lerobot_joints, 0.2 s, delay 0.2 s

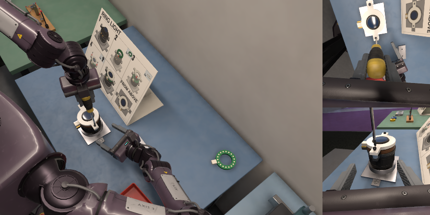R joints 75 64 -124 116 3 36 -134, 329 -37 973, -8 97 -22, 100 8 0, 80. L joints 153 16 -117 126 -47 44 -96, 324 21 1159, 0 0 -100, 88 -48 0, 28. Torso joints 794. Base. Camera 73 -474 1937, 43 32 -85, 64 -77 4
{"right_j1.pos": 75.0, "right_j2.pos": 63.7, "right_j3.pos": -124.1, "right_j4.pos": 116.1, "right_j5.pos": 2.9, "right_j6.pos": 35.7, "right_j7.pos": -134.3, "right_grip.pos": 73, "left_j1.pos": 152.5, "left_j2.pos": 16.3, "left_j3.pos": -117.2, "left_j4.pos": 126.1, "left_j5.pos": -46.7, "left_j6.pos": 43.8, "left_j7.pos": -95.8, "left_grip.pos": 26, "t1.pos": 793.8, "forward.pos": 0.0, "left.pos": 0.0, "turn_left.pos": 0.0}

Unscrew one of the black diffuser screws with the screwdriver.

{"right_j1.pos": 75.0, "right_j2.pos": 63.7, "right_j3.pos": -124.0, "right_j4.pos": 116.1, "right_j5.pos": 2.8, "right_j6.pos": 35.7, "right_j7.pos": -134.3, "right_grip.pos": 73, "left_j1.pos": 150.7, "left_j2.pos": 16.5, "left_j3.pos": -115.9, "left_j4.pos": 126.3, "left_j5.pos": -48.6, "left_j6.pos": 42.8, "left_j7.pos": -108.0, "left_grip.pos": 0, "t1.pos": 793.2, "forward.pos": 0.0, "left.pos": -0.1, "turn_left.pos": 0.0}
